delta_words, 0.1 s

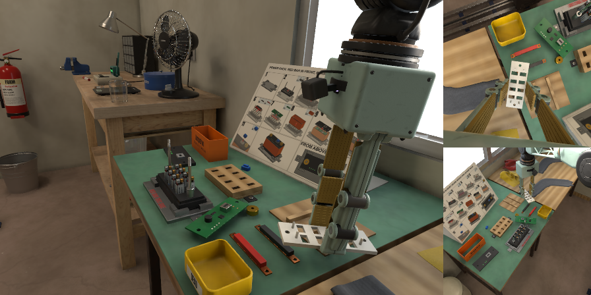R 169 259 378, -10 100 1, 1 -1 100, 49. Camera 325, 1 34 94, 100 -2 0

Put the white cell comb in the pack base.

R left 12 up 19 away 10 cw 4 close 9
